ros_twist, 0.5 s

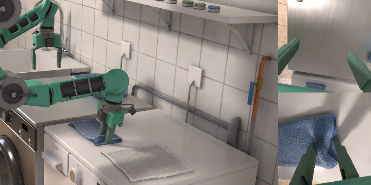R 413 -181 9, 1 23 -97, -4 -97 -23, 36. L 404 334 164, 0 0 -100, 100 -4 0, 104. Base. Camera -405 -1518 669, 56 78 -29, 82 -56 7

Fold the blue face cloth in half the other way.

right_twist: {linear: {x: 0.001, y: 0.002, z: -0.009}, angular: {x: -0.25, y: 0.00, z: 0.00}}
right_gripper: {position: 0.036}
left_twist: {linear: {x: 0.000, y: 0.000, z: 0.000}, angular: {x: 0.00, y: 0.00, z: 0.00}}
left_gripper: {position: 0.104}
cmd_vel: {linear: {x: 0.000, y: 0.000}, angular: {z: 0.000}}
